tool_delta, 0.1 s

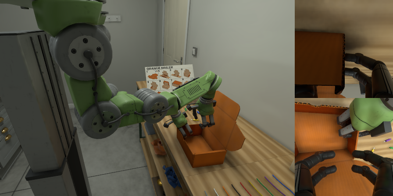R 273 470 715, 6 96 27, -21 -25 94, 34, tips 18 -25 131, 18 25 130, -18 24 131, -18 -24 130. L 219 578 769, 48 87 9, -19 0 98, 6, tips 18 6 127, 18 -16 127, -18 -16 129, -18 4 129. Base. Camera 1464, -1 42 91, 100 2 0

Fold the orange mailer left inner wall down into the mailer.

R489553523490512502501t500499500i500500500m500500500r500499500 L500500500500500500497t501500501i500503499m500510495r500490494 B500500500
